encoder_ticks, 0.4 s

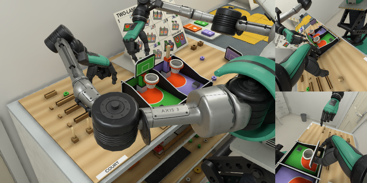R joints 90 -1 -64 39 109 -94 -39, 516 79 186, -44 0 -90, 1 100 -1, 26, tips 15 18 125, 15 76 126, 6 44 74, -10 40 66, -21 39 60. L joints 97 64 -82 82 126 -94 -75, 473 304 185, -6 1 -100, 13 99 0, 50, tips 15 -2 125, 15 -91 125, 6 -44 74, -10 -41 65, -22 -39 60. Torso joints 257. Base. Camera -109 700 707, 57 -54 -62, -69 -72 0
3071,2041,1323,2488,3284,978,1605,26,15,18,125,15,76,126,6,44,74,-10,40,66,-21,39,60,3151,2780,1114,2975,3483,982,1196,50,15,-2,125,15,-91,125,6,-44,74,-10,-41,65,-22,-39,60,257,0,0,2048

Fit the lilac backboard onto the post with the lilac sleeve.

3091,2135,1320,2617,3319,995,1693,26,15,18,125,15,75,126,7,44,74,-10,40,66,-21,39,60,3151,2779,1114,2977,3483,983,1198,50,15,-3,125,15,-90,125,6,-44,74,-10,-41,66,-21,-39,60,257,0,0,2048
